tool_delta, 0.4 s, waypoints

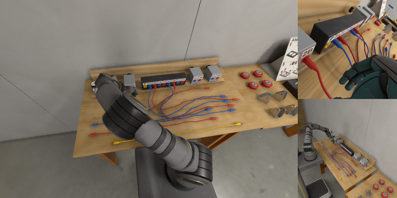R -111 605 451, -10 98 16, 97 6 24, 22, tips 13 22 104, 20 56 105, 5 56 105. Base. Head -9 55. Camera 1554, 0 82 58, 100 0 0

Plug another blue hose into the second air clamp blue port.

R447465494506493442499t500499500i500500500m500500500 B501500500 E500500
